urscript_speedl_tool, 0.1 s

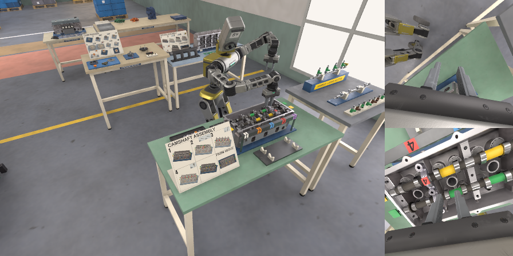R 513 827 1288, 0 100 0, -94 0 -33, 24. L 616 750 1698, 0 100 0, 91 0 -41, 34. Base. Camera 1042, -2 62 78, 100 3 0

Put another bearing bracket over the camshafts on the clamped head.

speedl(in_tool([0.023, 0.271, 0.011, 0.07, -0.04, 0.94]), a=5) # right
rq_move(198) # right
speedl(in_tool([0.000, 0.000, 0.000, 0.00, 0.00, 0.00]), a=5) # left
rq_move(176) # left
set_base([0.000, 0.000, 0.00])
